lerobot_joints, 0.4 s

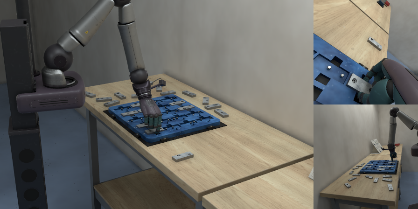R joints -3 47 -2 121 -85 34 160, 429 -100 29, 0 0 -100, 23 -97 -1, 11, tips 15 28 124, 16 66 125, 6 43 69, -10 40 63, -19 34 61. Torso joints 761. Base. Camera -11 -1737 810, 25 90 -37, 96 -26 0
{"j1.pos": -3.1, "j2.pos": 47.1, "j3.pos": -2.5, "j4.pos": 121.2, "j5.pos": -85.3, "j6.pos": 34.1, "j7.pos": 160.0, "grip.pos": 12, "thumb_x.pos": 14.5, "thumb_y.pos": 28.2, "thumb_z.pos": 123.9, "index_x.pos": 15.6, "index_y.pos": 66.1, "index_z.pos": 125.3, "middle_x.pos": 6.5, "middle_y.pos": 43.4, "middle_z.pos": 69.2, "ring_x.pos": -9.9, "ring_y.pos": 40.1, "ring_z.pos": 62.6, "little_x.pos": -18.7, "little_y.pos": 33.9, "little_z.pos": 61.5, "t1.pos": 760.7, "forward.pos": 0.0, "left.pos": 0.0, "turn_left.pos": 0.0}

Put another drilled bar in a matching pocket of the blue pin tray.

{"j1.pos": -3.3, "j2.pos": 47.6, "j3.pos": -2.6, "j4.pos": 121.1, "j5.pos": -85.7, "j6.pos": 34.1, "j7.pos": 160.7, "grip.pos": 0, "thumb_x.pos": 20.5, "thumb_y.pos": 69.4, "thumb_z.pos": 103.8, "index_x.pos": 23.6, "index_y.pos": 22.5, "index_z.pos": 101.3, "middle_x.pos": 6.4, "middle_y.pos": 43.4, "middle_z.pos": 69.8, "ring_x.pos": -10.1, "ring_y.pos": 40.1, "ring_z.pos": 61.9, "little_x.pos": -17.5, "little_y.pos": 34.4, "little_z.pos": 61.5, "t1.pos": 760.7, "forward.pos": 0.0, "left.pos": 0.1, "turn_left.pos": 0.0}
